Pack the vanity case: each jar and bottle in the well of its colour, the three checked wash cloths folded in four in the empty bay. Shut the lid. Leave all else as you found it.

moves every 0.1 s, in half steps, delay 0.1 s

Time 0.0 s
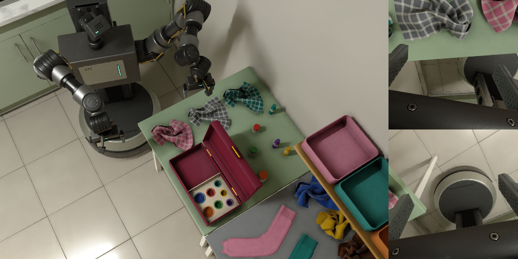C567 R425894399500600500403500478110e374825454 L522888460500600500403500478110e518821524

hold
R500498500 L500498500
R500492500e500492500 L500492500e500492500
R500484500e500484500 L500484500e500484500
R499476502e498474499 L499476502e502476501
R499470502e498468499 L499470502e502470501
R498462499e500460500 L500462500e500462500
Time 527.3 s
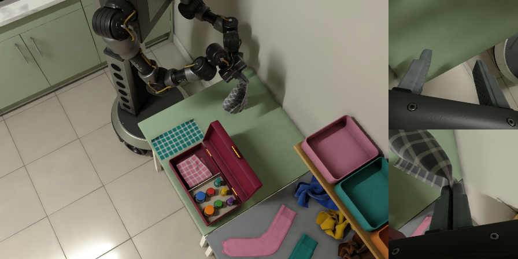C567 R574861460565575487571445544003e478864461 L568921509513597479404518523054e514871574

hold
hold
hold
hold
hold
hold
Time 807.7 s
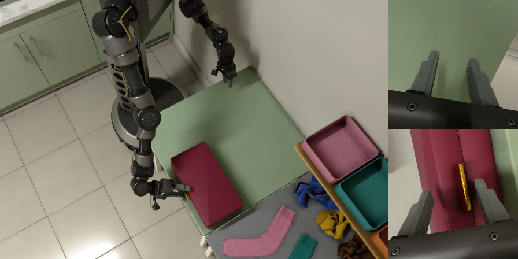C567 R510919351591540499460589476054e468847411 L563927495516595474451531581036e514871575

R466482489499500502500
R462480495498502503500
R458478505497502505500
R454476510494504505504
R450476516493504507500
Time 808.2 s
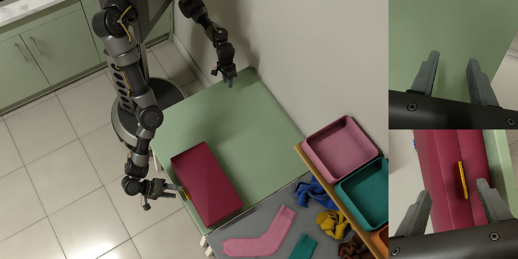C567 R500914350590543496458587475063e471846411 L563927495516595474451531581036e514871575

R444478522492504509500
R442480528490504508500
R442482531489506509507
R444488539488506511500
R444492542486504512500
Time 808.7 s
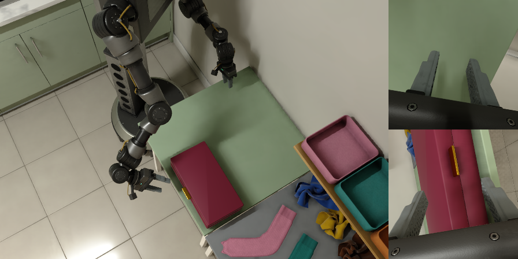C567 R485909356586550488449581470070e480846416 L563927495516595474451531581036e514871575

R446496546485504514500
R448498544485504514500
R455500540486504512500
R463500533488502511500
R476500524491502506500
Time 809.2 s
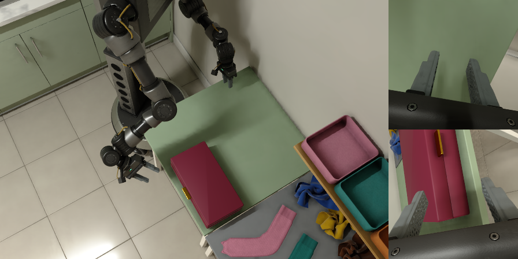C567 R473908366579557478439571464070e485845420 L563927495516595474451531581036e514871575

R484502516495502504500
hold
hold
R500500500
hold
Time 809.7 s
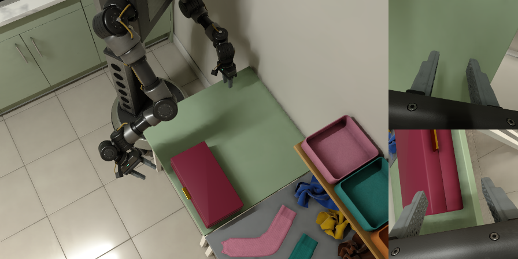C567 R469908370577559475437567461070e487844421 L563927495516595474451531581036e514871575

hold
hold
hold
hold
hold
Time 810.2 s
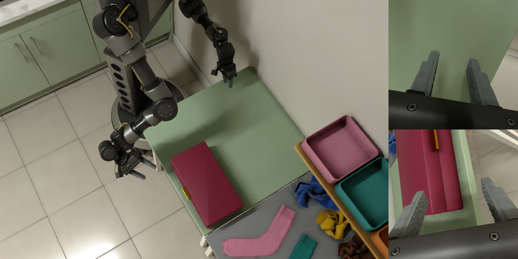C567 R469908370577559475437567461070e487844421 L563927495516595474451531581036e514871575

done
